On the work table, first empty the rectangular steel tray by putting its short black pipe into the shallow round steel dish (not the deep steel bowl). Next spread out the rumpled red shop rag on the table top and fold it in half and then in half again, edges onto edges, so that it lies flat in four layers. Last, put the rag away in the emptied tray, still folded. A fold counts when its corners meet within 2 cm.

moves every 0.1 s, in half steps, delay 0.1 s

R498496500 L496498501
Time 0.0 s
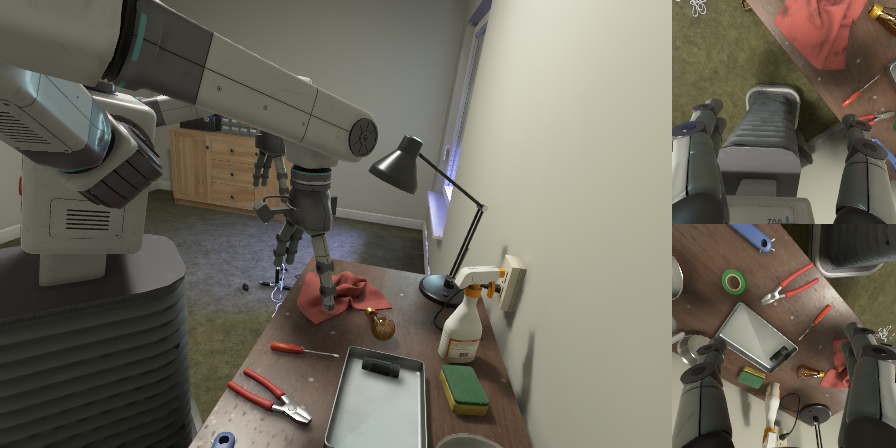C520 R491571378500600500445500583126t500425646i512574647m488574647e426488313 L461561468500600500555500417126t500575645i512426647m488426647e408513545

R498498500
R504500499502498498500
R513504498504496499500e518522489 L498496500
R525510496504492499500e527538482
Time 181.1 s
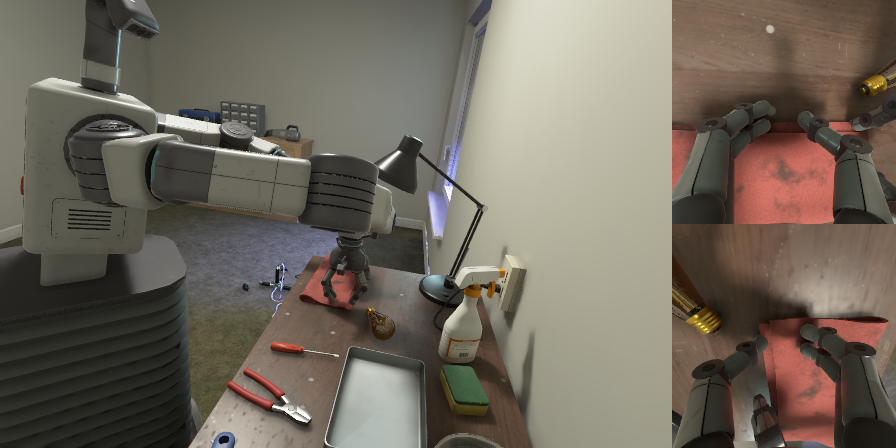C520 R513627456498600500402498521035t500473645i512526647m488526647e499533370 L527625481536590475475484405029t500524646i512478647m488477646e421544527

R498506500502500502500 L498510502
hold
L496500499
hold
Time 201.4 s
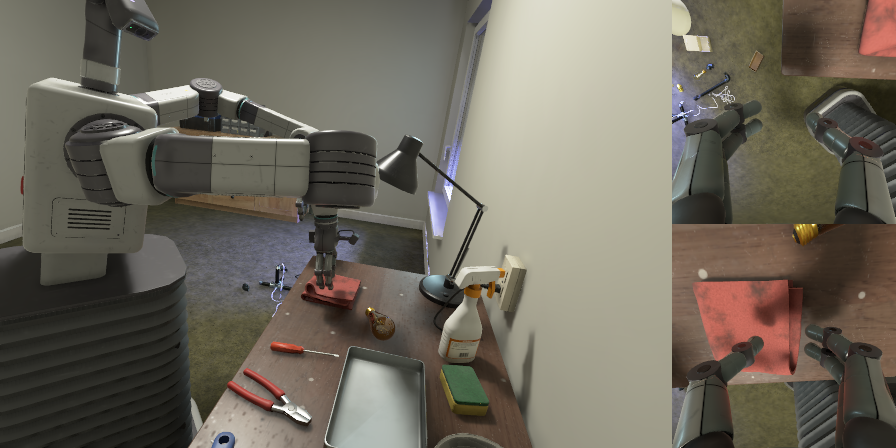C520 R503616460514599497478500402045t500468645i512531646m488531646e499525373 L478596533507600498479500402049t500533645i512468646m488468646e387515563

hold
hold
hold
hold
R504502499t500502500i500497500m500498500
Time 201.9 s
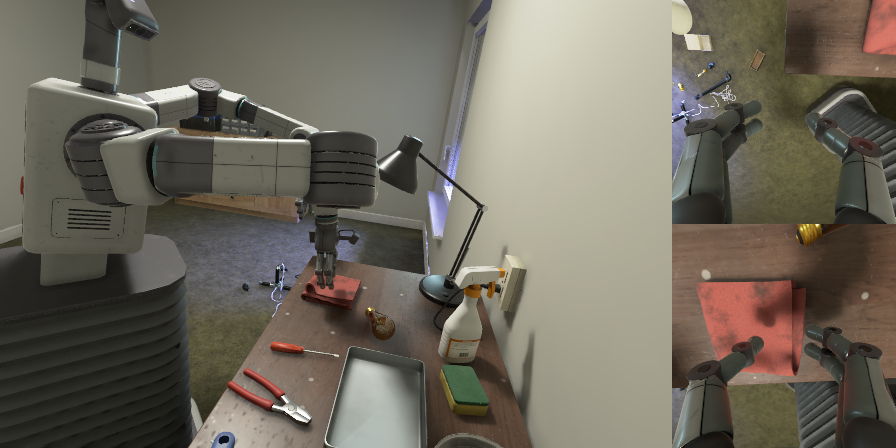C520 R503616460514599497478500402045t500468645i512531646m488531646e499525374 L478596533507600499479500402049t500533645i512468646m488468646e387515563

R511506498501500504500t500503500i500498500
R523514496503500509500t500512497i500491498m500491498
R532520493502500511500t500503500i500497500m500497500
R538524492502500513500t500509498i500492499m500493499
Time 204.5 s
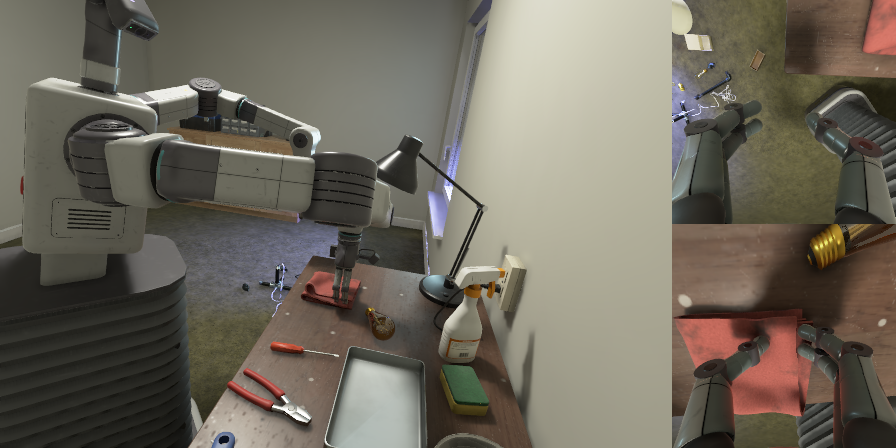C520 R513627460499600494479494402029t500476645i512522647m488522646e500533376 L478596533507600499479500402049t500533645i512468646m488468646e387514563

R499496506t500504500i500495500m500495500
R499498504t500504500i500495500m500495500
R499498504498500502500t500504500i500495500m500495500
R499498504t500504500i500495500m500495500
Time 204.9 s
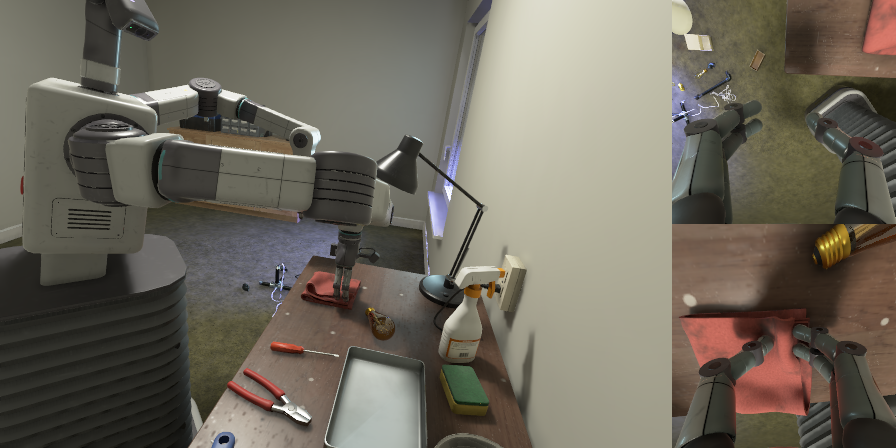C520 R513627461499600494478494403019t500481645i512517647m488517647e500533378 L478596533507600499479500402049t500533645i512468646m488468646e387514563

R499496506t500504500i500495500m500495500
R499496506t500504500i500495500m500495500
Rt500504500i500495500m500495500
R497498504498500500500t500504500i500494500m500495500
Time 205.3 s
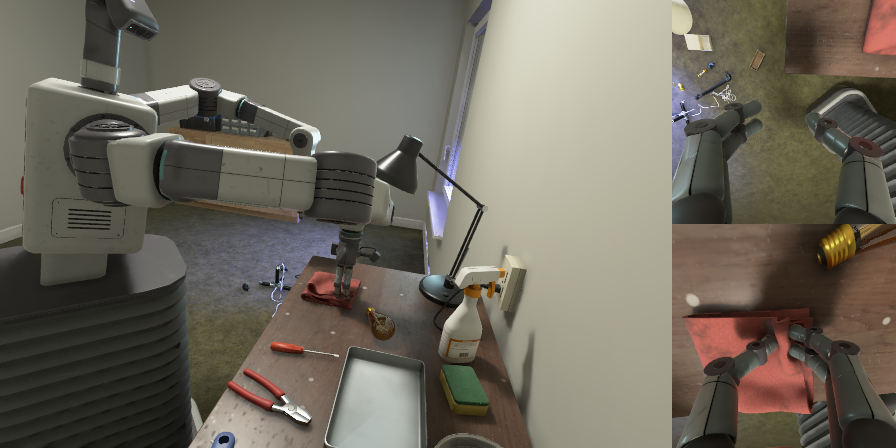C520 R513626462499600493478493403009t500485645i512512647m488511647e500533380 L478596533507600499479500402049t500533645i512468646m488468646e387514563

R499498506t500505500i500494500m500494500
R499498506t500505500i500493499m500494499
R499496506t500506500i500492499m500493499
R499496504t500502499i500491498m500492499
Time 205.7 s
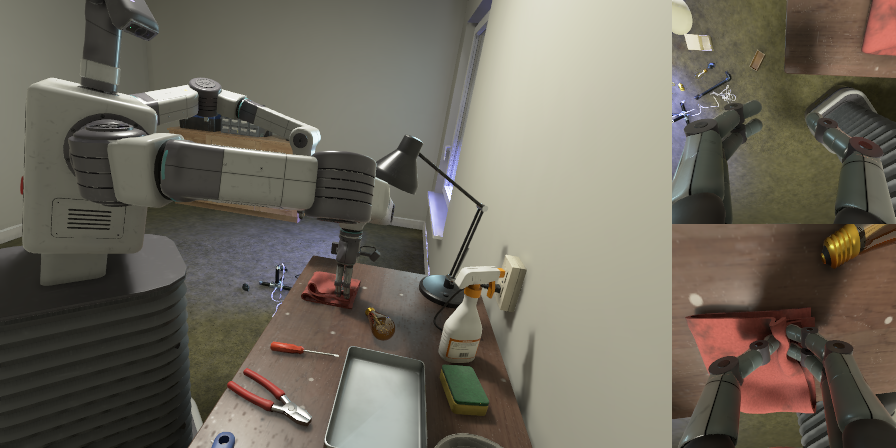C520 R513626463499600492478492403005t500487646i512509648m488508648e500533381 L478596533507600499479500402049t500533645i512468646m488468646e387514563

Ri500496498
Rt500515493i500487494m500490495
R498498500t500527487i500480490m500483490
Rt500534481i500475486m500477486
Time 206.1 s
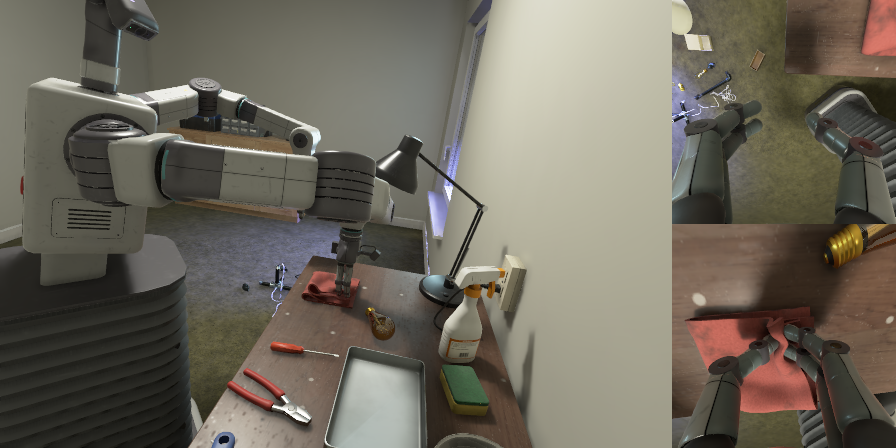C520 R513626464499600492479492403002t500486647i512506648m488504648e500533382 L478596533507600499479500402049t500533645i512468646m488468646e387514563

R498498500
Rm500478487
hold
R498498498
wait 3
R498494498
R497490495504500499500
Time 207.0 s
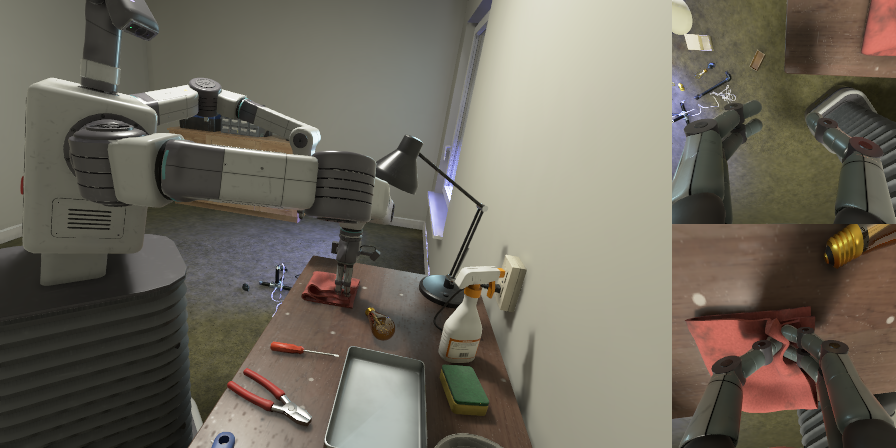C520 R514626464499600492479492403000t500490646i512505647m488504647e500534382 L478596533507600499479500402049t500533645i512468646m488468646e387514563

R495484493509500497500
R493482491511502498500
R492484490509504497500
R493490493507504497500
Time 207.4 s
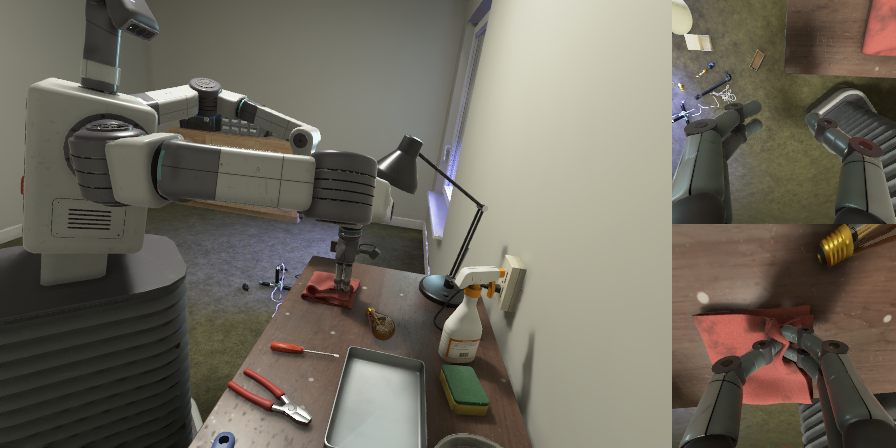C520 R513624462500600498477498403000t500490646i512504647m488504647e500533377 L478596533507600499479500402049t500533645i512468646m488468646e387514563

R494494497504502499500e499494496
hold
hold
hold
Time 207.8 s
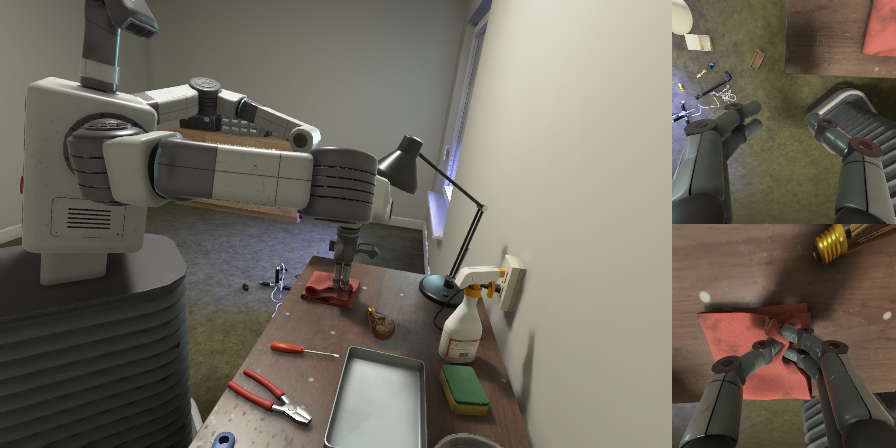C520 R512623462501600500476500403000t500490646i512504647m488504647e500531374 L478596533507600499479500402049t500533645i512468646m488468646e387514563

hold
R500496502
R503496505500498500500
R507496509500496500500
R508498512500494500500
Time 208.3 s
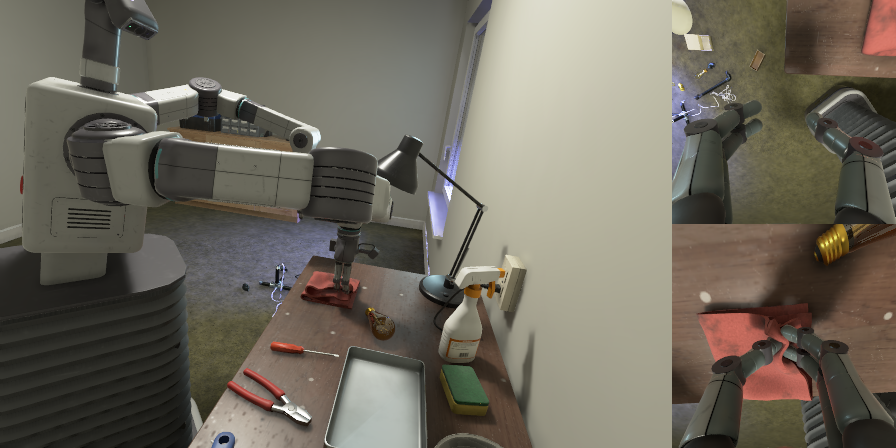C520 R513623462500600500477500403000t500490646i512504647m488504647e500531375 L478596533507600499479500402049t500533645i512468646m488468646e387514563

R508498510
R507498507500496500500
hold
hold
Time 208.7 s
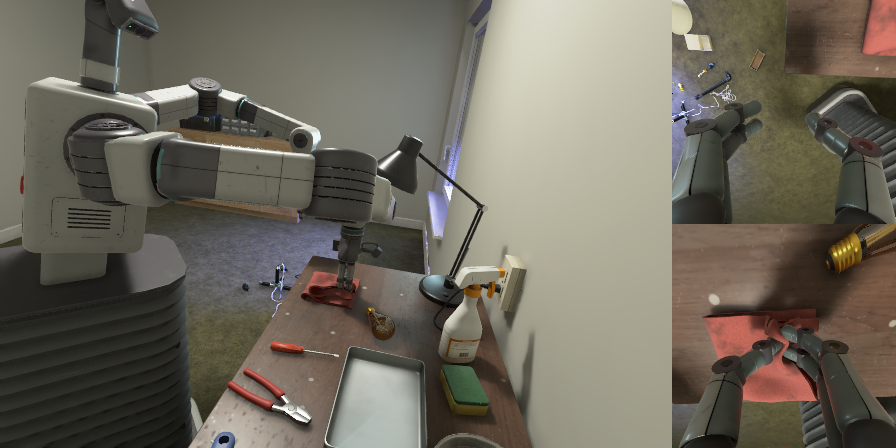C520 R515623464500600500480500402000t500490646i512504647m488504647e500532377 L478596533507600499479500402049t500533645i512468646m488468646e387514563

hold
R496496497t500526484i500480489m500482489
R497496495t500510493i500496496m500497496
R497496493t500490499i500515500m500516500
R497498493t500483500i500521500m500521500
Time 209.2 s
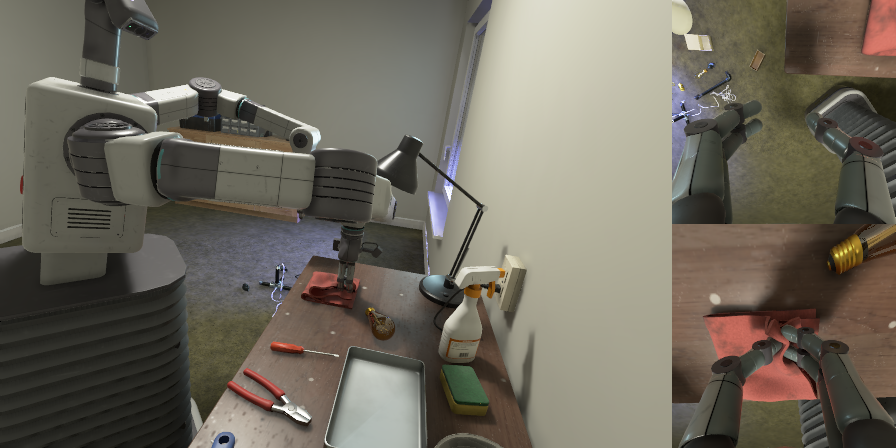C520 R515623464500600500480500402000t500490645i512505647m488505646e500532377 L478596533507600499479500402049t500533645i512468646m488468646e387514563

R497498493t500481501i500522500m500523501
R497498493t500489501i500513500m500513501
R497496493t500497500i500504500m500504500
R497496493
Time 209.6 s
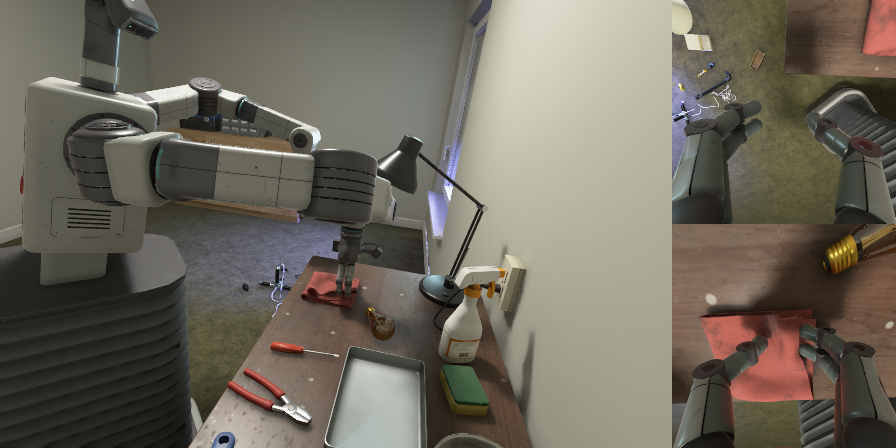C520 R514623463500600500480500402038t500472646i512527646m488527647e500532375 L478596533507600499479500402049t500533645i512468646m488468646e387514563

R497496493
R497498493
R497498493
R497498493
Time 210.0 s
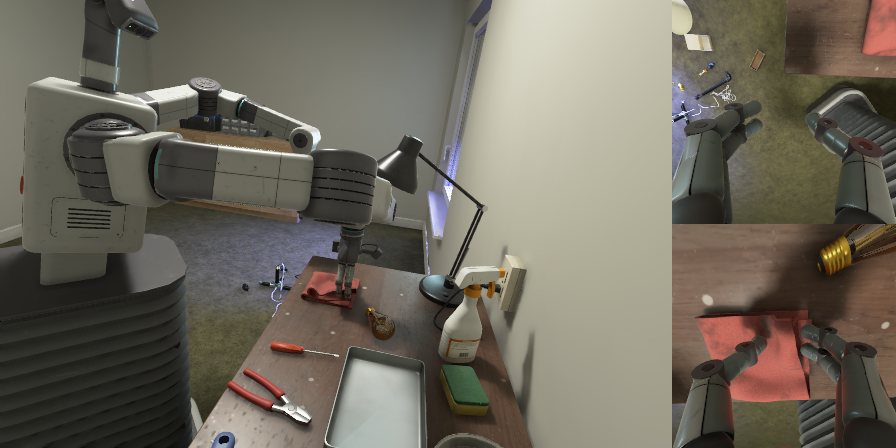C520 R514623462500600500480500402037t500472645i512526647m488526646e500532374 L478596533507600499479500402049t500533645i512468646m488468646e387514563

R497496495
R497496495
hold
hold
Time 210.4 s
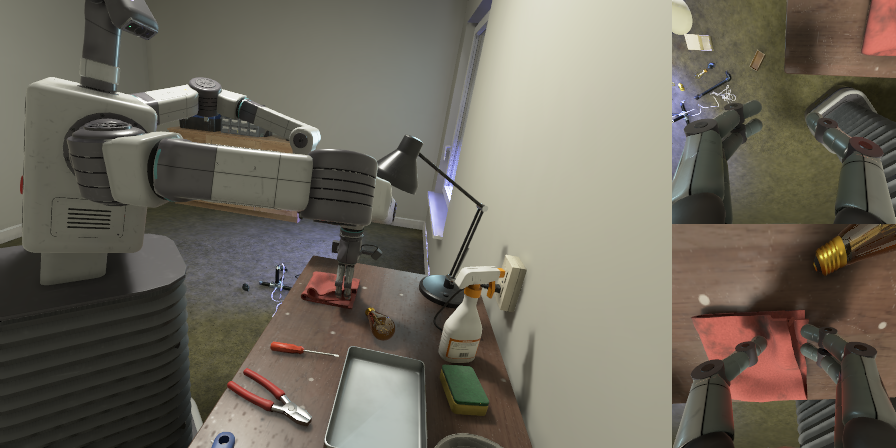C520 R514623461500600500480500402037t500473645i512526647m488526646e500532373 L478596533507600499479500402049t500533645i512468646m488468646e387514563

hold
R488496498
R478496498500502500500
R468496497
R464498496500502500500
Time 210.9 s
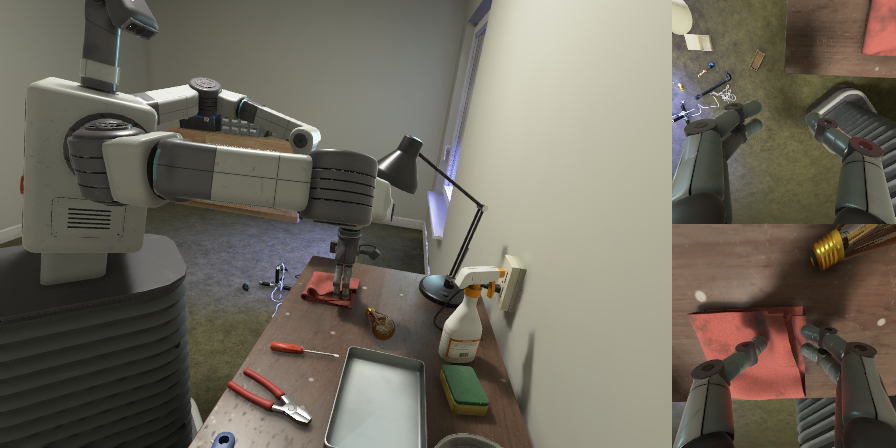C520 R512623460500600500480500402037t500473645i512526647m488526646e500532373 L478596533507600499479500402049t500533645i512468646m488468646e387514563

R468506497
R480514499
R490516500
R496512499
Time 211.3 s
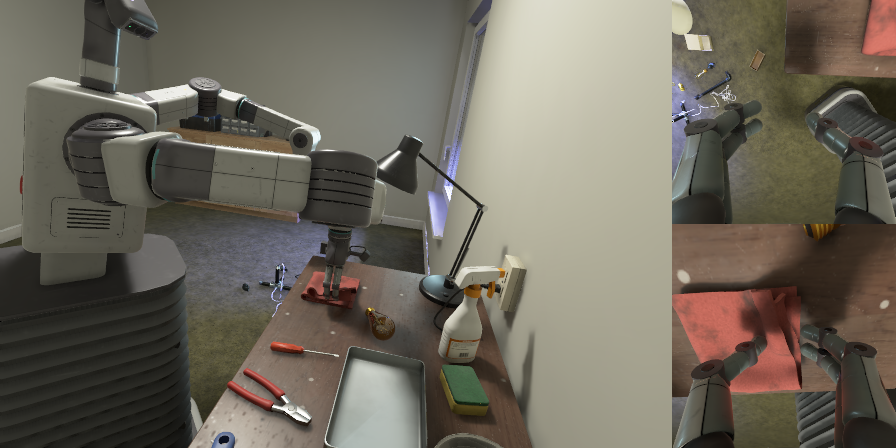C520 R506626460500600500479500402037t500473645i512526647m488526646e499532372 L478596533507600499479500402049t500533645i512468646m488468646e387514563

hold
hold
R498498500
hold
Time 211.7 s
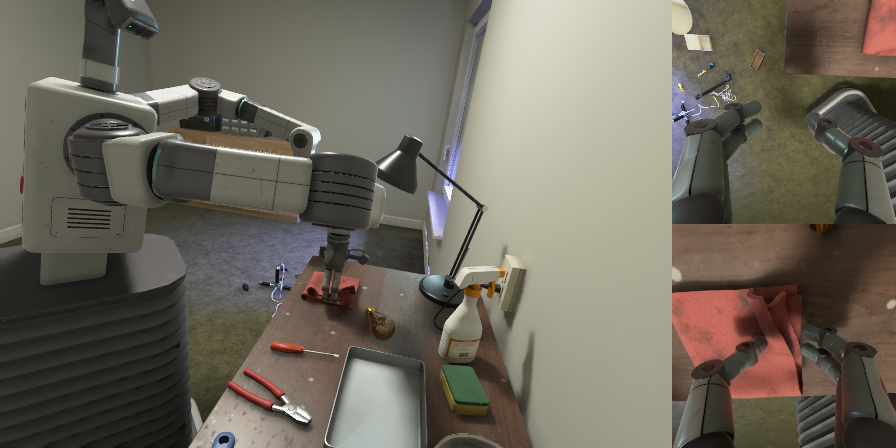C520 R506627460500600500479500402036t500473645i512526647m488526646e500533372 L478596533507600499479500402049t500533645i512468646m488468646e387514563

Rt500502500i500497500m500498500
R498496502498500500500t500505500i500495500m500495500
R497496506496500499500
R499496506t500505500i500495500m500495500
R499496506t500505500i500495500m500495500
